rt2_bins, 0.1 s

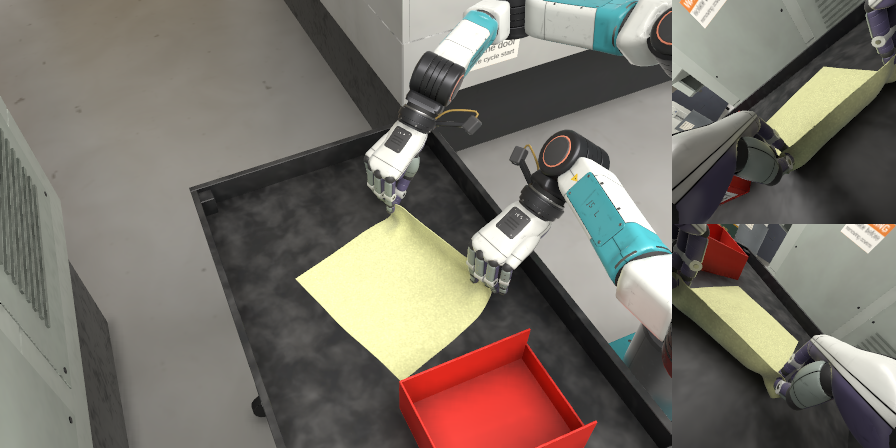R 534 -268 888, 10 5 -99, 91 40 11, 0, tips 17 49 120, 21 62 122, 4 49 124, -13 50 120, -28 52 107. L 474 -63 889, 10 2 -99, -98 -19 -11, 0, tips 18 -49 120, 21 -62 122, 3 -49 123, -13 -51 120, -28 -52 107. Camera 854 437 1698, -19 -64 -74, -93 36 -8

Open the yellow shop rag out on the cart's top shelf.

0 138 131 134 127 129 131 255 128 128 128 128 128 128 128 128 128 128 128 128 128 128 128 137 130 135 126 130 130 255 128 128 128 128 128 128 128 128 128 128 128 128 128 128 128
